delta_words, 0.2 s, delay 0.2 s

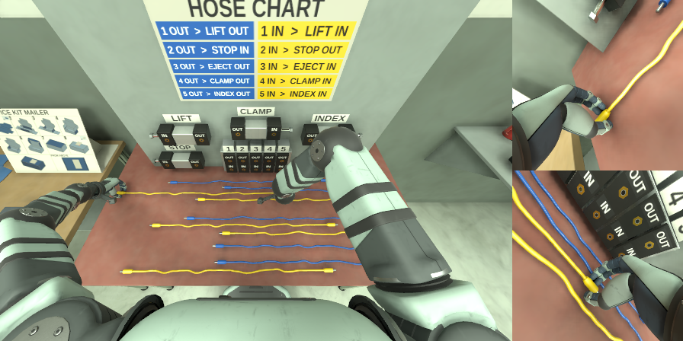R 96 715 394, 8 100 2, 0 -2 100, 20, tips 11 23 104, 20 56 105, 5 55 105, -8 33 56. L -593 714 396, -8 100 3, 0 3 -100, 21, tips 13 -23 105, 20 -56 106, 5 -56 105, -8 -34 55. Base. Head 0 54. Camera 1547, 0 81 58, 100 0 0

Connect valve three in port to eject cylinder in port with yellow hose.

R left 3 down 6 near 1 tipaway 1 close 8t502504501i500496501m500495500r500500500 L right 1 down 7 tipaway 0 close 11t500495500i500506500m500505500r500500500 B500500500
